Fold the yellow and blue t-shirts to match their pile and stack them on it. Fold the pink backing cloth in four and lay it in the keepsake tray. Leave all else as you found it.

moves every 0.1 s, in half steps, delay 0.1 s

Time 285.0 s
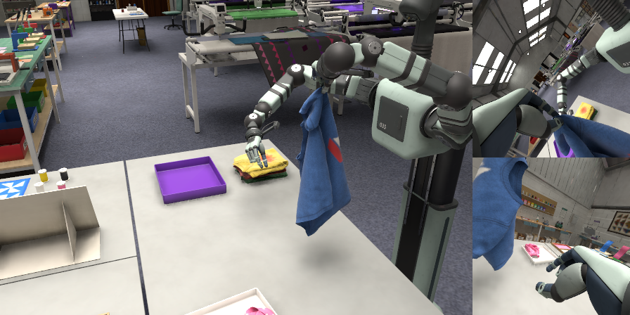C526 R521663571537576447451467419014t513521604i513558606m505536563r492533556e562606661 L558579522498591542506542409000t515468603i514454604m506463553r492464547e628571481

hold
hold
hold
hold
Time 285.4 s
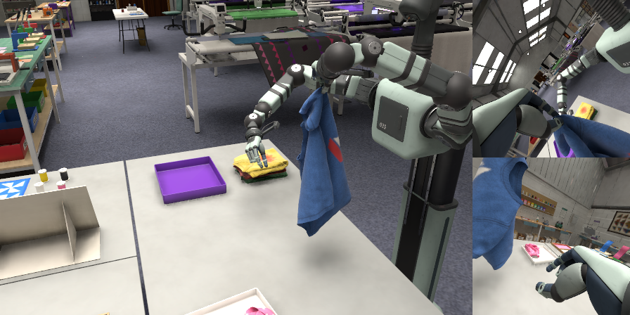C526 R521663571537576447451467419014t513521604i513558606m505536563r492533556e562606661 L558579522498591542506542409000t515468603i514454604m506463553r492464547e628571481

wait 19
R502496467502492488500
R500494433503486476500
R500494418505484470500
R503494423507484471500
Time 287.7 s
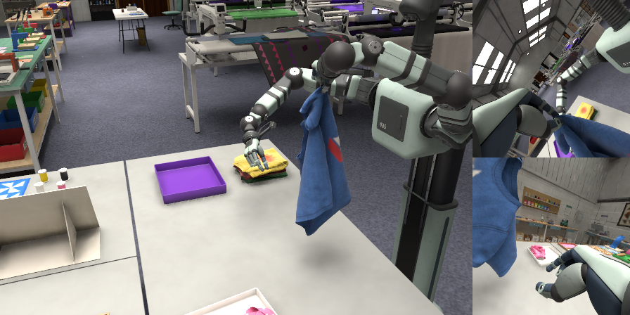C526 R521662562549572451454474415014t513521604i513558606m505536563r492533556e559607654 L559579522497591542506542409000t515468603i514454604m506463553r492464547e628571481

R508492431506486473500
R514492440504486474500
R518496447503488478500
R522498450501490482500
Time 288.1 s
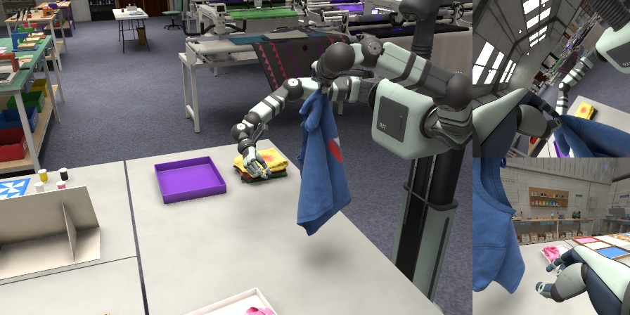C526 R523661547569561461460487409014t513521604i513558606m505536563r492533556e555613635 L558579522498591542506542409000t515468603i514454604m506463553r492464547e628571481

R522496455503490482500
R523496459503490482500
R524496463503492484500
R527496466503492484500
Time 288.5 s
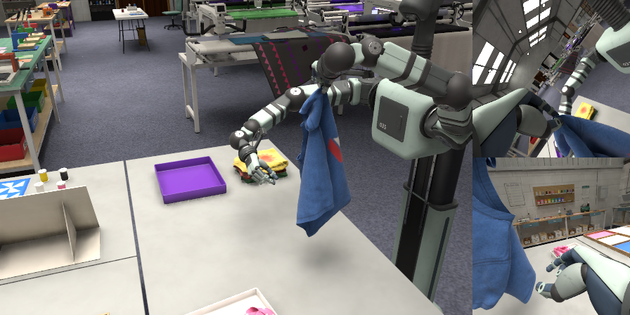C526 R528660537579552468466495406014t513521604i513558606m505536563r492533556e556619622 L558579522498591542506542409000t515468603i514454604m506463553r492464547e628571481

R532496472501490484500
R532498478503492484500
R520498489501496490500
hold
